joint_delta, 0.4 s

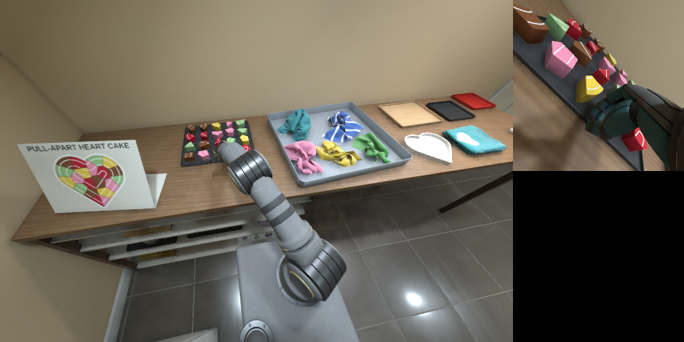R joints -32 55 -15 75 -25 14 50, 638 201 29, 9 0 -100, 100 0 9, 11, tips 12 28 104, 18 51 105, 4 51 105. Torso joints 581. Base. Head -10 52. Camera 14 146 696, 61 -11 -79, -17 -98 0

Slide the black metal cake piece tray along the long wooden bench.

R501508499499502490504501t500500500i500500500m500500500
